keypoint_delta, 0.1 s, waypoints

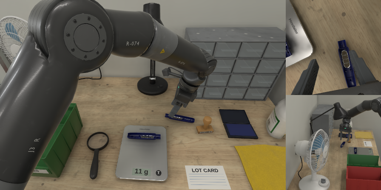R 109 476 497, -31 95 8, 28 1 96, 60. Camera 1376, -2 63 78, 100 3 0

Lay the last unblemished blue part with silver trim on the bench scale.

R509499511502500499501500500
